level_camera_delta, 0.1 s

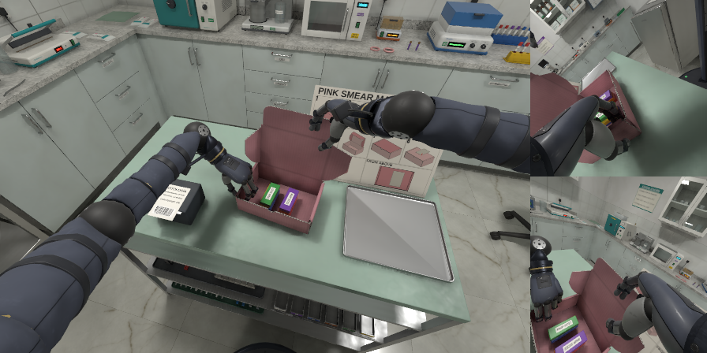R 130 370 452, -32 93 19, -17 -25 95, 44, tips 15 18 124, 23 76 125, 7 76 125, -10 41 66, -22 39 60. L -74 594 443, 10 99 -4, -92 11 39, 30, tips 15 -24 124, 24 -69 125, 6 -69 125, -10 -40 66, -21 -39 59. Base. Head 0 49. Camera 1514, 0 75 66, 100 0 0

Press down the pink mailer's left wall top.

R506484513501516509500t500500500i500500500m500500500r500500500l500500499 L500500500500500500501t500500500r500500500l500500499 B500500500 E500499
